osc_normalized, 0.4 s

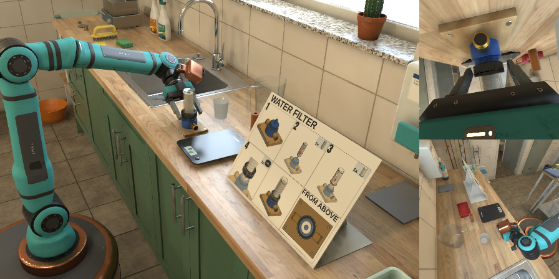R 607 -141 63, 0 -82 -57, 100 0 0, 77. Base. Camera -83 -1381 771, 46 73 -50, 85 -53 0

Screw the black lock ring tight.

[0.005, 0.005, 0.005, 0.010, 0.001, 0.448, -0.39, 0.000, 0.000, 0.000]
